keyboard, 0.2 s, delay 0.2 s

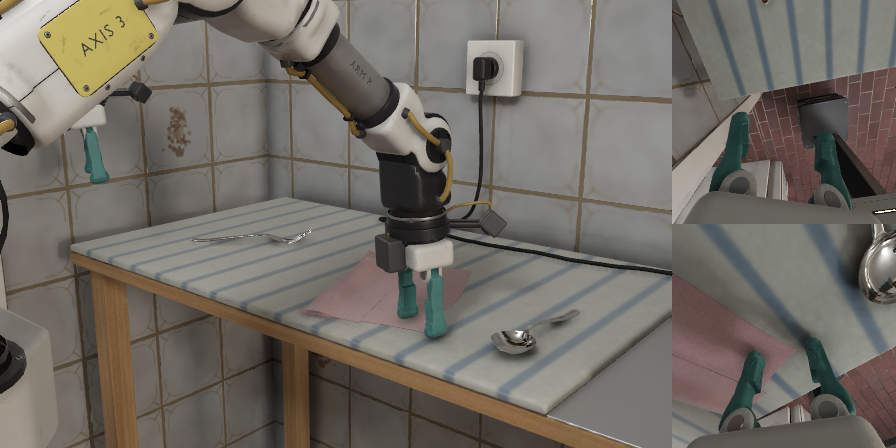R 93 302 791, 6 100 3, 40 0 -91, 46. L -340 181 1050, 9 99 4, 38 0 -92, 72. Camera 320, 0 24 97, 100 1 0

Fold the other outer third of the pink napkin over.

R> a1 x10
